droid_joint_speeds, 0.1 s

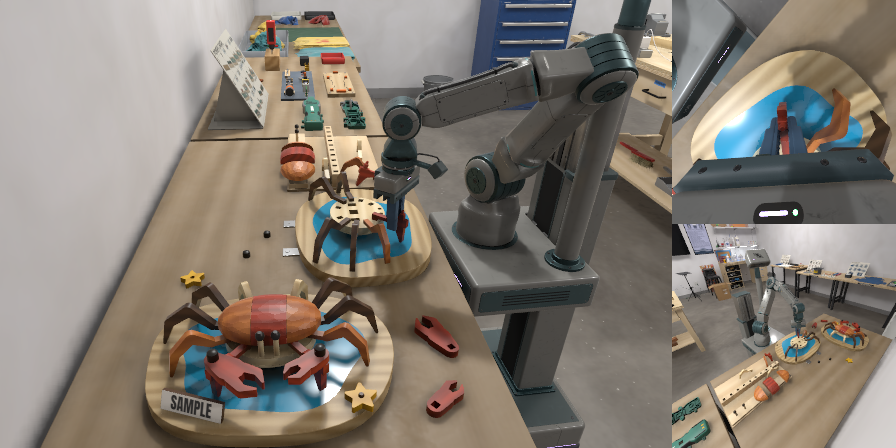R joints 69 -38 75 127 40 70 -153, 347 166 69, 0 0 -100, 66 75 0, 10. Torso joints 393. Base. Camera 594 1050 593, -12 -86 -50, -99 14 0

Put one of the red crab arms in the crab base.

[0.01, 0.00, 0.04, 0.02, 0.02, -0.04, 0.00, 1.00, 0.000, 0.000, 0.000, 0.00]
